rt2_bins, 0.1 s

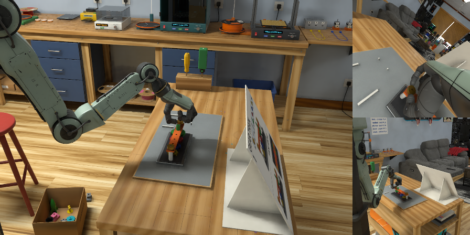R 645 -64 73, 1 -1 -100, 89 -45 1, 13, tips 20 34 129, 28 78 130, 8 54 84, -13 51 74. Base. Camera -9 -1076 740, 47 75 -47, 85 -52 1

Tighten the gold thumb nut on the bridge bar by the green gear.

0 128 128 128 128 128 128 238 126 130 128 129 127 128 128 128 128 128 128 128 128 128 128
